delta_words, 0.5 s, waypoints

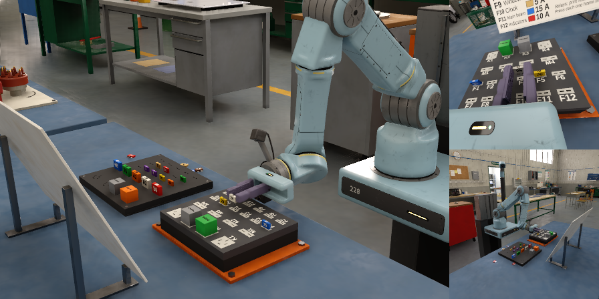R 9 462 1005, -79 8 -60, -61 0 80, 18. Base. Camera 537, -1 35 94, 100 2 0

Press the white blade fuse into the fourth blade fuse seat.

R down 9 tipaway 0 close 18 B500500500
